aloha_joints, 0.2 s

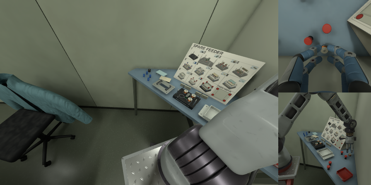R joints 79 34 104 -5 37 -56, 394 -571 61, -4 -11 -99, 94 -33 0, 14, tips 19 -15 147, 18 15 147, -18 15 147, -18 -15 147. Torso joints 355. Base. Camera 307 166 527, 66 -21 -73, -30 -95 0
[1.386, 0.599, 1.807, -0.092, 0.640, -0.980, 0.11, 0.019, -0.015, 0.147, 0.018, 0.015, 0.147, -0.018, 0.015, 0.147, -0.018, -0.015, 0.147, 0.355, 0.000, 0.000, 0.000]

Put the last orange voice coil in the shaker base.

[1.395, 0.619, 1.793, -0.100, 0.630, -0.953, 0.11, 0.019, -0.015, 0.147, 0.018, 0.015, 0.147, -0.018, 0.015, 0.147, -0.018, -0.015, 0.147, 0.355, 0.000, 0.000, 0.000]
